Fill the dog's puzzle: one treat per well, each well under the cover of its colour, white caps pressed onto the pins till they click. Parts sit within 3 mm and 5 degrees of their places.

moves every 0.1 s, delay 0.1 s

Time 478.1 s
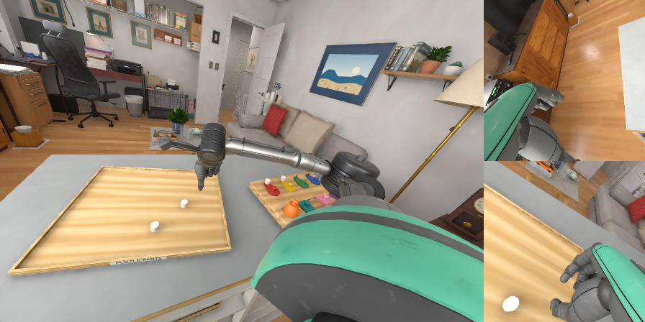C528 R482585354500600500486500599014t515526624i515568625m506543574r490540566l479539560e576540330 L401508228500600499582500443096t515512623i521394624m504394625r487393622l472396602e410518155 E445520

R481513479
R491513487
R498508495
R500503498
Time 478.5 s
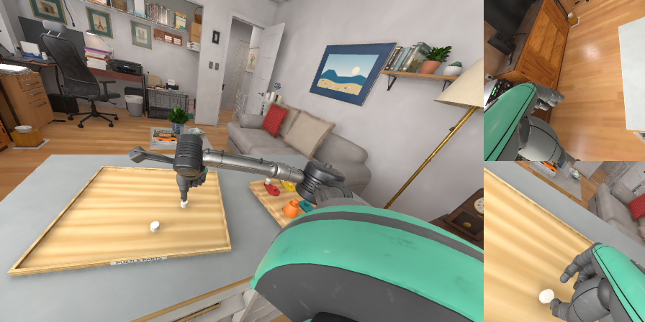C528 R474590346500600500487500599014t515526624i515568625m506543574r490540566l479539560e564551335 L401508228500600499582500443096t515512623i521394624m504394625r487393622l472396602e410518155 E445520

hold
hold
hold
R502500500
R502505500
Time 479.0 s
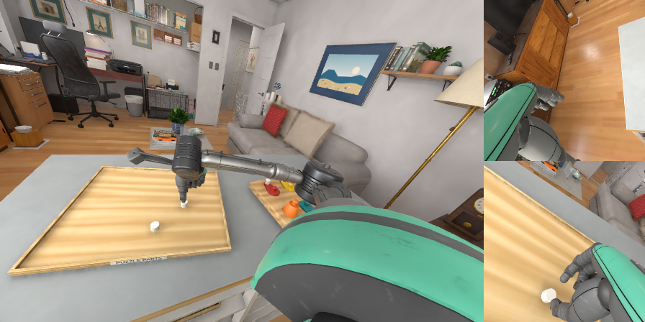C528 R474590346500600500487500599014t515526624i515568625m506543574r490540566l479539560e563552335 L401508228500600499582499443096t515512623i521394624m504394625r487393622l472396602e409518155 E445520

R502515499
R501519499
R501517499
R501511499500500501500
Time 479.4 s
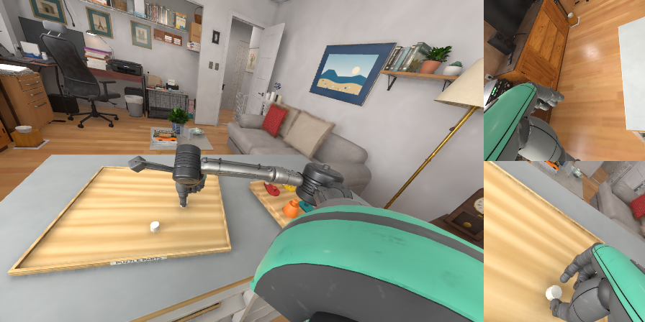C528 R474596346500600500487500599014t515526624i515568625m506543574r490540566l479539560e564552334 L401508228500600499582500443096t515512623i521394624m504394625r487393622l472396602e409518155 E445520

hold
hold
hold
Rt500504500i500496500
hold
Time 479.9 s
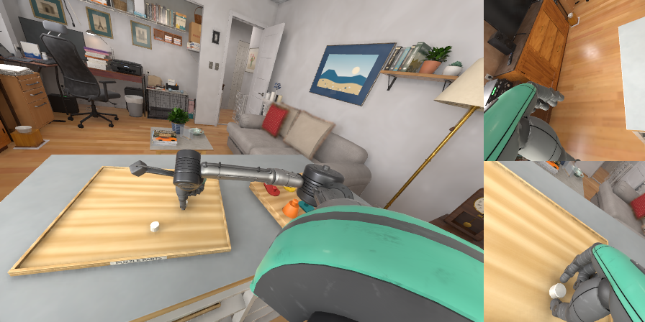C528 R474598346500600500487500599014t515526624i515568625m506543574r490540566l479539560e564553334 L401508228500600499582500443096t515512623i521394624m504394625r487393622l472396602e409518155 E445520

Rt500504500i500496500
Rt500504500i500496500
Ri500495500
Rt500502499i500497499
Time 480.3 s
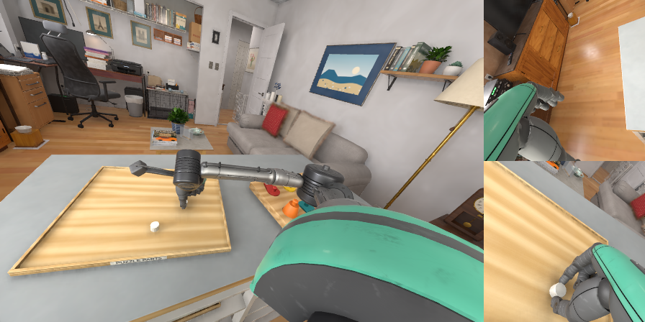C528 R474598346500600500487500599009t515530624i515564626m506543574r490540566l479539560e564553334 L401508228500600499582500443096t515512623i521394624m504394625r487393622l472396602e409518155 E445520

Rt500506498i501493498m500500498r500500498l500501498
Rt501509497i502491497m500500497r500500497l501500497
R501496500i501492497m500500497l501501497
R501487500t501510497i501491497m500500497r500500497l501501497
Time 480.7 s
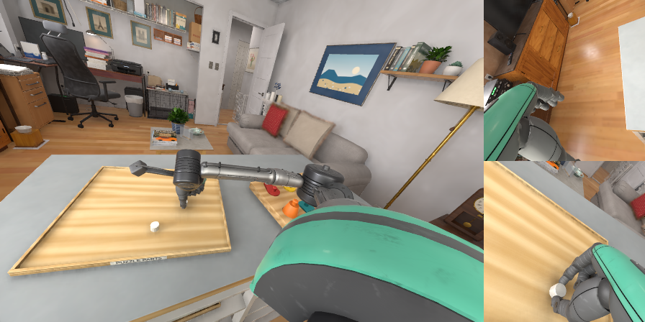C528 R474598346500600500487500599007t515531624i516562625m506543572r490540564l479539558e564553334 L401508228500600499582500443096t515512623i521394624m504394625r487393622l472396602e409518155 E445520

R507477505m500500497r500500497
R516472514t500509498m500500497l500500498
R528473524m500500497r500500497l500500498
R538478531
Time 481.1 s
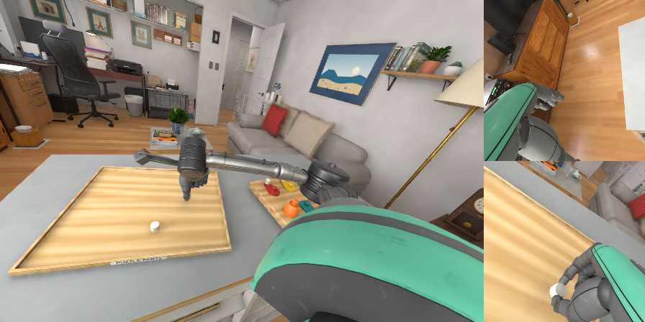C528 R477590349500600500487500599007t515531624i515562625m507543568r490540561l479540555e567549334 L401508228500600499582499443096t515512623i521394624m504394625r487393622l472396602e410518155 E445520

R544483534m500500497r500501497l500501498
R547487534e534465476
R548490533
R549492532m500501498r499501498l500501498
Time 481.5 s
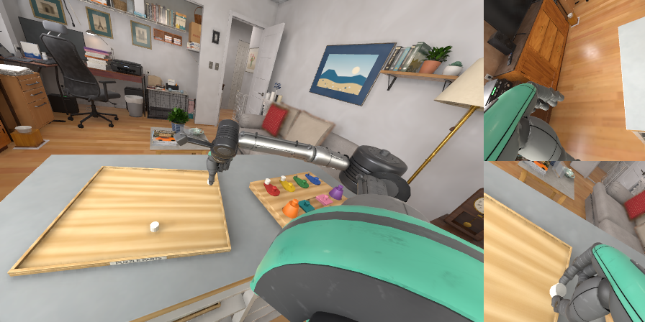C528 R491583361500600500487500599007t515531624i515562625m507544566r491541558l479541553e584531324 L401508228500600499582499443096t515512623i521394624m504394625r487393622l472396602e409518155 E445520

R550494531
R551494530
R551495529
R552497528
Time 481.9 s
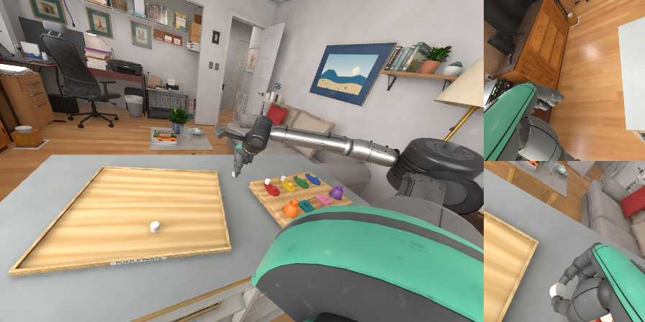C528 R511580375500600500487500599007t515531624i515562625m507545563r490542556l478542551e595520311 L401508228500600499582499443096t515512623i521394624m504394625r487393622l472396602e409518155 E445520

R552498528
R552498527
R553499526e504504495
R554500525
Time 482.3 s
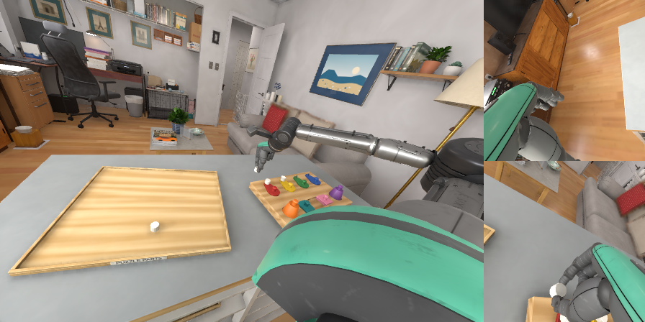C528 R535578389499600500487500599007t515531624i515562625m507545563r490542556l478542551e600516302 L401508228500600499582499443096t515512623i521394624m504394625r487393622l472396602e409518155 E445520

R554501524
R554501523
R555502522
R555503520
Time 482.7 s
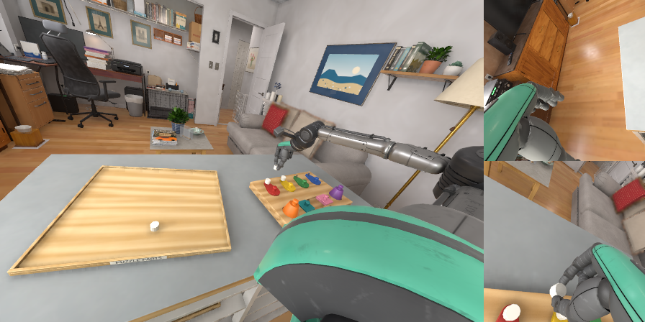C528 R557578399499600499487500599007t515531624i515562625m507545563r490542556l478542551e602517299 L401508228500600499582500443096t515512623i521394624m504394625r487393622l472396602e409518155 E445520

R552504517
R547505514
R537507510
R525508505
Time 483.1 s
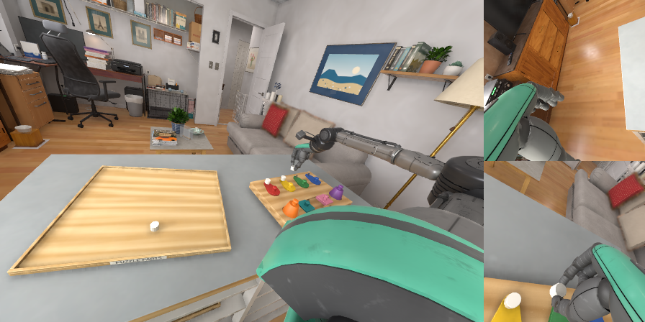C528 R578579407499600500487500599007t515531624i515562625m507545563r490542556l478542551e603522300 L401508228500600499582500443096t515512623i521394624m504394625r487393622l472396602e409518155 E445520

R514506502
hold
hold
hold
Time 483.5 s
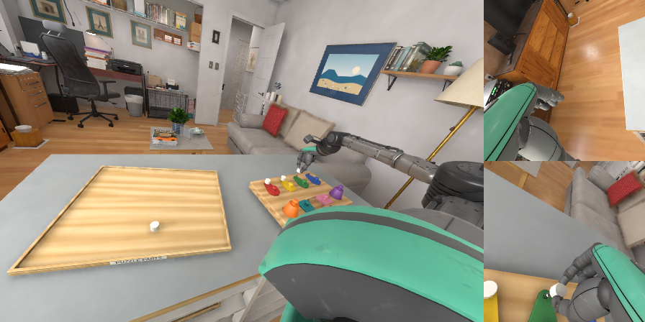C528 R585582409499600500487500599007t515531624i515562625m507545563r490542556l478542551e603524300 L401508228500600499582500443096t515512623i521394624m504394625r487393622l472396602e409518155 E445520

R500505498
R499510498
R500511498
R500508499
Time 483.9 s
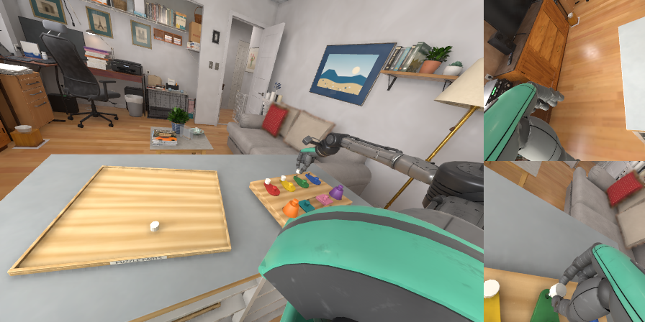C528 R585583409500600500487500599007t515531624i515562625m507545563r490542556l478542551e603524300 L401508228500600499582500443096t515512623i521394624m504394625r487393622l472396602e409518155 E445520

R501506499
R501506499
R501505499
R501504500
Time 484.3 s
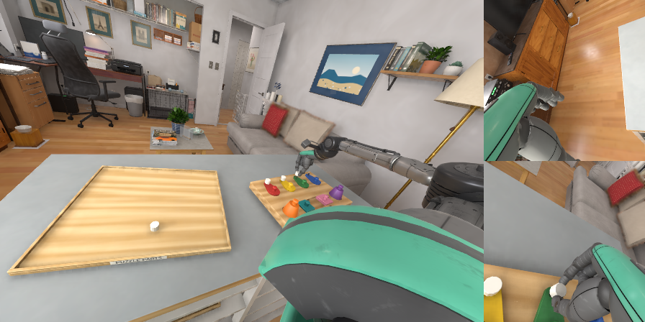C528 R585586408500600500487500599007t515531624i515562625m507545563r490542556l478542551e603524301 L401508228500600499582500443096t515512623i521394624m504394625r487393622l472396602e409518155 E445520

R501503499
hold
hold
hold
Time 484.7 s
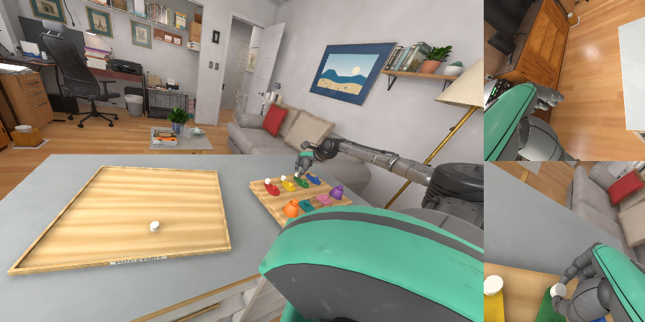C528 R585587408500600500487500599007t515531624i515562625m507545563r490542556l478542551e603525301 L401508228500600499582500443096t515512623i521394624m504394625r487393622l472396602e409518155 E445520

R501503500t502517495i503484495m500500501r500501501l500500501
R501506500t504527489i505474489
R500507499t504531487i505471487r500501500
R501507499i506470487m500500499
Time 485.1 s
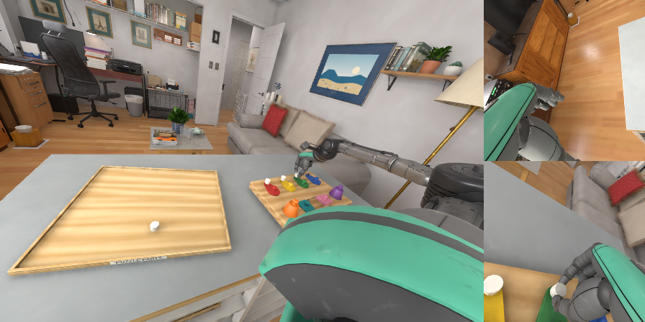C528 R585588409500600500487500599006t515532624i516562625m507545564r490542557l478542551e603525301 L401508228500600499582500443096t515512623i521394624m504394625r487393622l472396602e409518155 E445520

R500507499i506470486l500500499
R500509499
R501510500
hold
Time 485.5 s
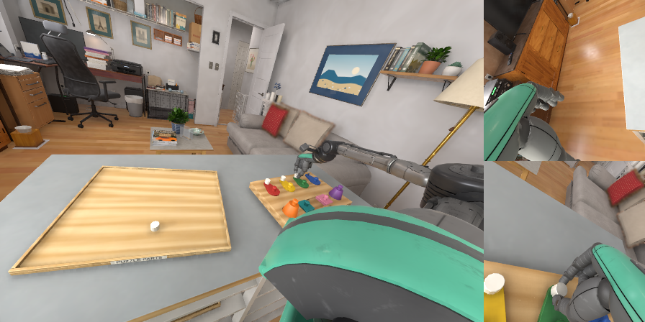C528 R585590409499600501487499599005t515533624i515562625m507544563r490543556l478542551e603525302 L401508228500600500582500443096t515512623i521394624m504394625r487393622l472396602e410518155 E445520

R500505500499500499500
R500502500
R500501500
hold
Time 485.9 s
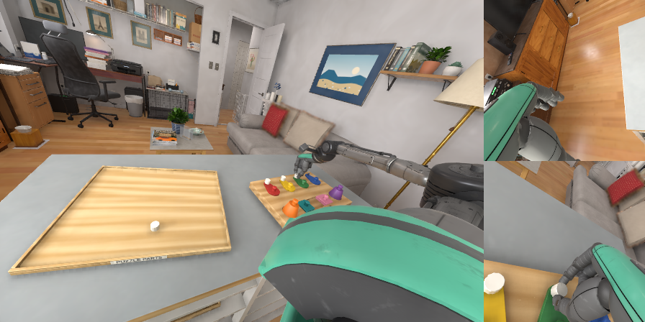C528 R585590409500600500487500599005t515533624i515562625m507544563r490543556l478542551e603525302 L401508228500600499582500443096t515512623i521394624m504394625r487393622l472396602e409518155 E445520

hold
R501501500
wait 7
Rt505529487i506472487m500501500
Rt502514495i502486495
Rt499500500i500500501m500499500
Rt500499500i500501500m500499500
R501501499t500499500i500502500
Rt500499499i500502499
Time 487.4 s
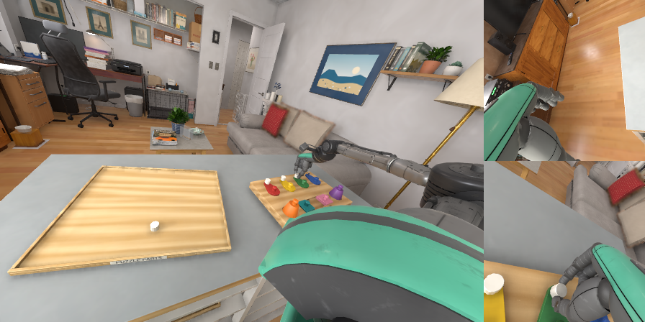C528 R585589409500600500487500599008t514530624i515563626m507544563r490543556l478542551e603525301 L401508228500600499582500443096t515512623i521394624m504394625r487393622l472396602e409518155 E445520

Rt500497500i500503500
hold
Rt501497500i500501500m500500501r500500501l500500501
R501494499t501498500m500499506r500499502l501498503
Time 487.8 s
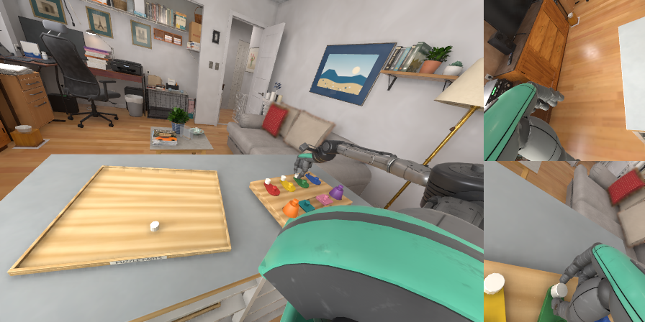C528 R585590408500600500487500599012t514528624i515566625m507544563r490543556l478542551e603525301 L401508228500600499582500443096t515512623i521394624m504394625r487393622l472396602e409518155 E445520

R500485499i500501500m500499508r500498506l501497504
R488482497m499500508r500499504l501499503
R470486494500499500500l500500502
R456491490500497500500m500500502r500500502l500500502
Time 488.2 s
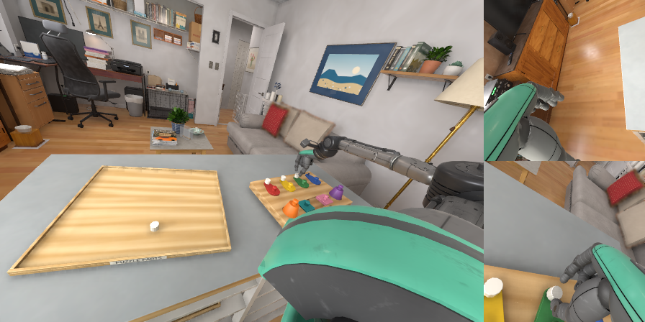C528 R584586408500600500487500599014t515526624i515567625m507543569r490541560l478540554e603523300 L401508228500600499582500443096t515512623i521394624m504394625r487393622l472396602e409518155 E445520

R449494486500496500500m500500502
R447496482500496501500m500500502r500500502
R447498479500496501500r500500502l501500502
R448498476500496500500r500500502
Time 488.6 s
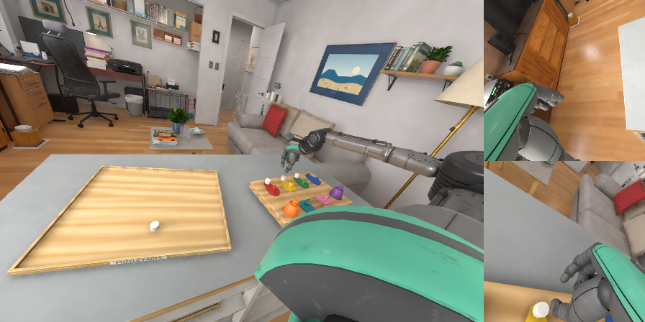C528 R565582404501600500483500599014t515526624i515567625m506543573r490541563l478539556e602519300 L401508228500600499582499443096t515512623i521394624m504394625r487393622l472396602e409518155 E445520

R449499475500496500500
R449499473500496501500r500499501l500500502e493502513
R450500472500496501500r500499501e493505515
R451500471500496500500e492506517
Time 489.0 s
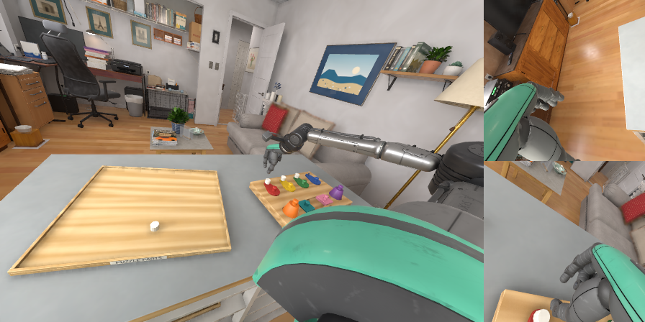C528 R540581392500600500477500597014t515526624i515567625m506543574r490541565l479539558e601516301 L401508228500600499582500443096t515512623i521394624m504394625r487393622l472396602e410518155 E445520

R452500470499496500500
R452501468499496501500
R453501467500496501500
R455501466500496500500
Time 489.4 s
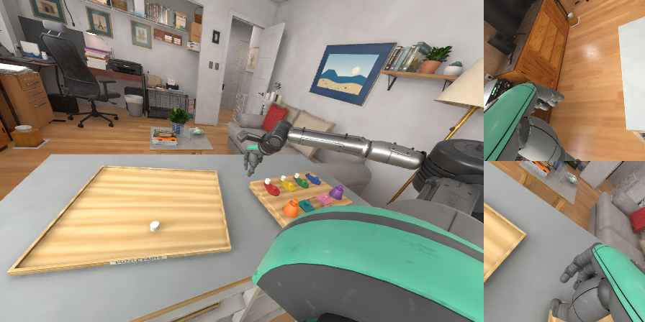C528 R520581380500600500472500596014t515526624i515567625m506543574r490540566l478539560e598518306 L401508228500600499582499443096t515512623i521394624m504394625r487393622l472396602e409518155 E445520

R455501465500496500500
R456503464499496500500
R457503463499496500500
R458503462500495500500
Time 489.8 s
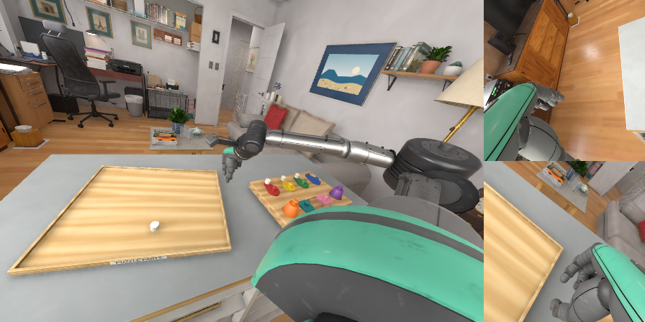C528 R500581365500600500467500594014t515526624i515567625m506543574r490540566l478539560e592522315 L401508228500600499582500443096t515512623i521394624m504394625r487393622l472396602e409518155 E445520

R459504461500495500500
R460505460500496501500
R461505459500496500500
R462506457500496500500e448549528
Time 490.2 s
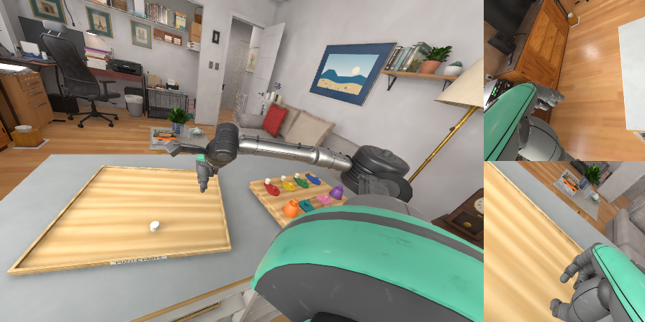C528 R485583351500600500461500592014t515526624i515567625m506543574r490540566l478539560e581535327 L401508228500600499582500443096t515512623i521394624m504394625r487393622l472396602e409518155 E445520

R464508456499496500500e443546521
R468509457500496500500e445540514
R475511460500497500500e451533507
R483512469500498500500
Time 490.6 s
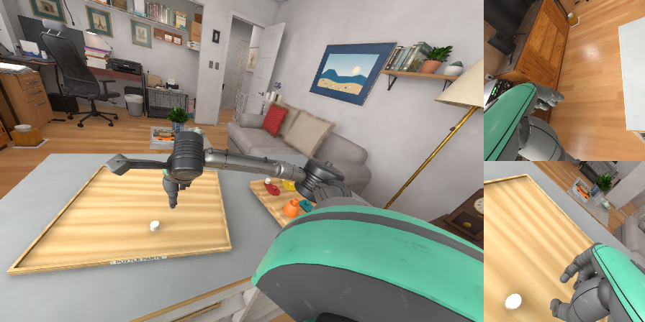C528 R468585331500600500456500590014t515526624i515567625m506543574r490540566l478539560e561552335 L402508228500600499582500443096t515512623i521394624m504394625r487393622l472396602e410518155 E445520

R491512480
R496509490
hold
hold
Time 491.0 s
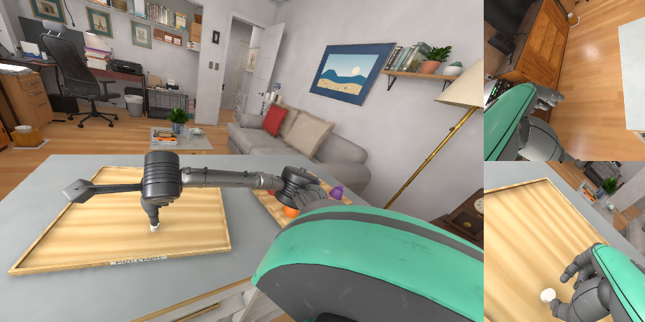C528 R462590322500600500454500589014t515526624i515567625m506543574r490540566l478539560e551559336 L401508228500600499582499443096t515512623i521394624m504394625r487393622l472396602e410518155 E445520

hold
hold
R501501500
hold
R502501500
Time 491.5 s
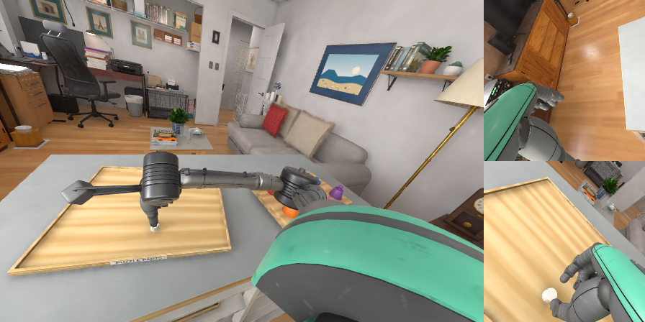C528 R462590322500600500454500589014t515526624i515567625m506543574r490540566l478539560e551559336 L401508228500600499582500443096t515512623i521394624m504394625r487393622l472396602e409518155 E445520

R502500500
hold
hold
R501509500
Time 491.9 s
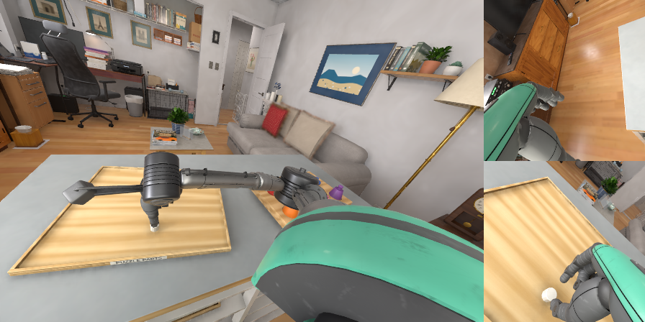C528 R462590322500600500454500589014t515526624i515567625m506543574r490540566l478539560e551559336 L401508228500600499582500443096t515512623i521394624m504394625r487393622l472396602e409518155 E445520

R501518500
R501519500
R501515499
R501508499
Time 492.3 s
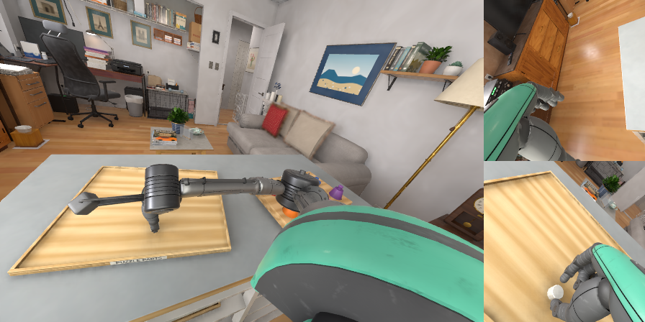C528 R462596322500600500454500589014t515526624i515567625m506543574r490540566l478539560e552560336 L401508228500600499582500443096t515512623i521394624m504394625r487393622l472396602e409518155 E445520

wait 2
Rt500501501i500498500
Rt500503501i500495500
Rt500504500
Rt500506500i500495500
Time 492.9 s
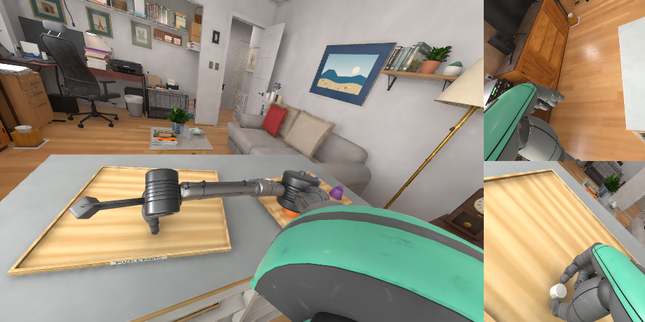C528 R462598322500600500454500589013t515527625i515566625m506543574r490540566l478539560e553561335 L401508228500600499582500443096t515512623i521394624m504394625r487393622l472396602e409518155 E445520

Rt500505500i500495500
Rt500501500i500498500
Rt500504498i501494498m500500499r500500499l501500499
Rt501509497i502490497m500500497r500500497l501500497
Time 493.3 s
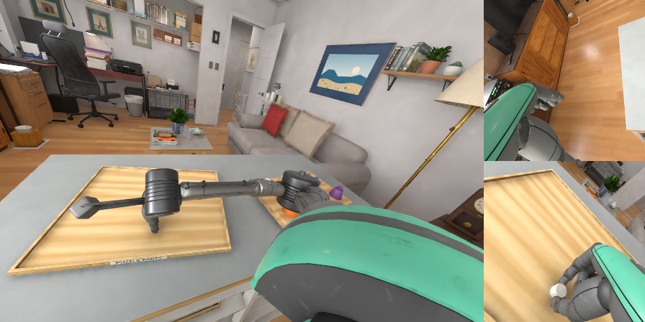C528 R462598322500600500454500589008t515530625i515563626m506543574r490540566l478539560e553561335 L401508228500600499582500443096t515512623i521394624m504394625r487393622l472396602e409518155 E445520

R501499500t501510497
R501491500t501511497i501491497m500500497r500500497l501500497
R503482502m500500497r500500497l500500498
R509476512500501500500m500500497l500500498
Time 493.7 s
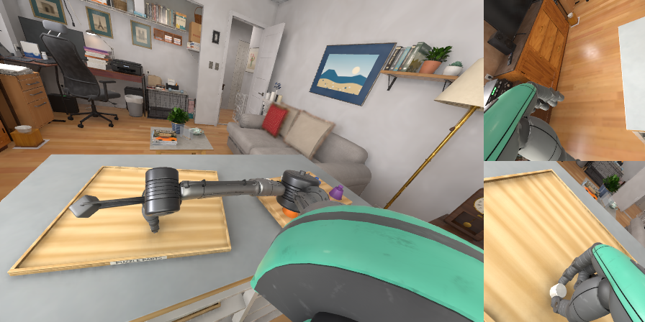C528 R462596322500600500454500589007t515530624i516561625m506543571r490540563l479539557e552560335 L401508228500600499582499443096t515512623i521394624m504394625r487393622l472396602e409518155 E445520

R517474525500502500500m500500497r500500497l500500498
R527478535500504500500
R534484540500506501500m500500497r500501497l500501498
R538488542500507501500
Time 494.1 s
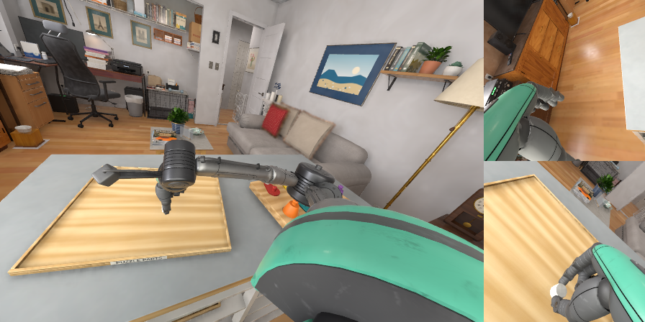C528 R468586331500600500457500590007t515530624i515561625m506544568r490540559l479540554e561552335 L401508228500600499582499443096t515512623i521394624m504394625r487393622l472396602e410518155 E445520

R540489542500507500500i502490497m500500497l500501498
R541491540500506500500
R543493539500507500500m500501498r500501499l500501498e532468477
R544494538500507500500e526474477
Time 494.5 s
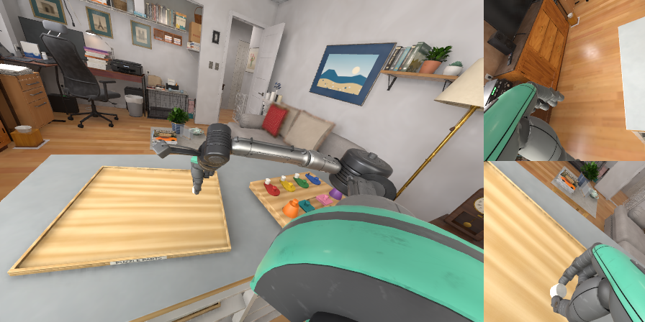C528 R484582349500600500466500594007t515530624i516561625m506544564r490541557l478541552e581534327 L401508228500600499582499443096t515512623i521394624m504394625r487393622l472396602e409518155 E445520

R545495537500507500500e520481479
R545495537501507500500i501490497m500501499r499501499
R546496536501507500500
R547497534500507500500
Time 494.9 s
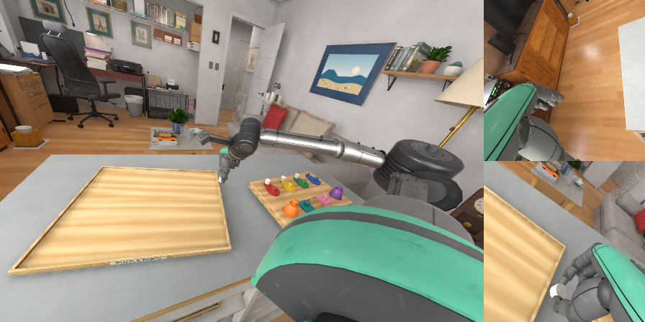C528 R500580363500600499474501597007t515530624i516561625m506545563r490542557l478542551e593523315 L401508228500600499582500443096t515512623i521394624m504394625r487393622l472396602e409518155 E445520

R547498533500507500500
R548498533501507500500
R548498532501506500500
R549498531500507500500
